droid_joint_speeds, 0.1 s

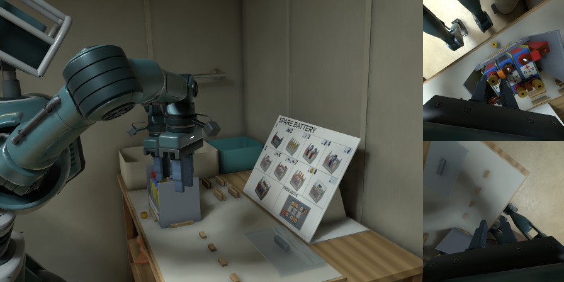R joints 138 50 -125 120 -61 81 104, 366 -209 1000, -2 1 -100, -71 -70 1, 28. L joints 109 32 -103 115 103 -81 35, 381 85 931, 0 0 -100, 71 71 0, 28. Torso joints 322. Base. Camera 158 -999 1289, 32 92 -23, 94 -34 -5

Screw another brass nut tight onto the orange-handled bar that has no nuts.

[-0.02, 0.00, -0.01, 0.01, -0.02, -0.02, 0.01, 0.74, 0.18, -0.04, -0.24, 0.01, 0.09, 0.20, 2.08, 0.75, 0.010, 0.000, 0.000, 0.00]
